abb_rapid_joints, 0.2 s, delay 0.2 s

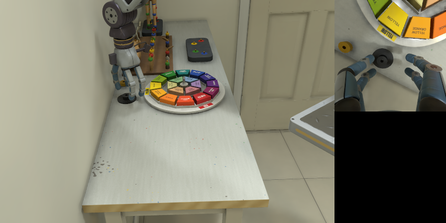R joints -23 68 65 0 48 -158, 872 281 48, 0 0 -100, -100 -3 0, 69, tips 18 -43 147, 18 43 147, -18 43 147, -18 -42 146. Torso joints 520. Base. Camera 14 685 550, 71 -45 -54, -56 -83 -5
MoveAbsJ [-23.2,67.8,64.6,0.2,47.7,-158.4], vmax, fine, tool0;
g_MoveTo 69.3;
Set_thumb [18.4,-42.8,146.8];
Set_index [18.4,42.5,146.7];
Set_middle [-18.4,42.9,146.7];
Set_ring [-18.4,-42.4,146.4];
Set_torso [519.8];
Set_base [0.0,0.0,0.0];

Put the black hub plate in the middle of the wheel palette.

MoveAbsJ [-23.3,68.7,64.4,0.3,46.8,-158.3], vmax, fine, tool0;
g_MoveTo 69.4;
Set_thumb [18.4,-42.4,146.7];
Set_index [18.4,42.7,146.7];
Set_middle [-18.4,42.6,146.7];
Set_ring [-18.4,-42.6,146.5];
